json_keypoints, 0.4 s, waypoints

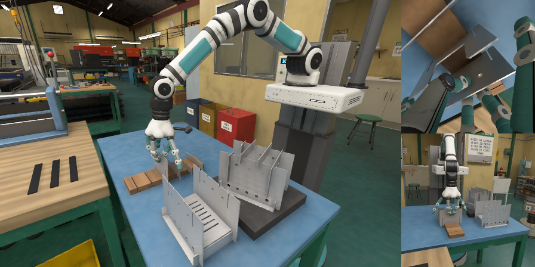R 726 -143 86, 11 -1 -99, 99 -7 11, 0, tips 0 -7 146, 96 -31 142, 6 6 147, -6 6 148, -98 -32 141. Base. Camera 979 422 427, -57 -73 -38, -79 62 0
{"arm": {"points": [713.1, -142.2, 205.8, 716.1, -142.6, 85.4, 735.9, -143.9, 87.5], "thumb": [0.0, -6.6, 145.6], "index": [96.3, -31.4, 141.8], "middle": [6.1, 6.3, 147.4], "ring": [-5.7, 6.2, 147.6], "little": [-98.1, -31.9, 140.9]}, "base": [0.0, 0.0, 0.000]}

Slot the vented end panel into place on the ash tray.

{"arm": {"points": [714.5, -143.1, 219.6, 716.2, -143.4, 99.1, 738.3, -144.6, 101.5], "thumb": [0.0, 8.4, 135.6], "index": [90.0, -29.7, 144.9], "middle": [-5.9, -7.7, 136.4], "ring": [6.3, -8.8, 135.6], "little": [-94.3, -31.2, 143.1]}}
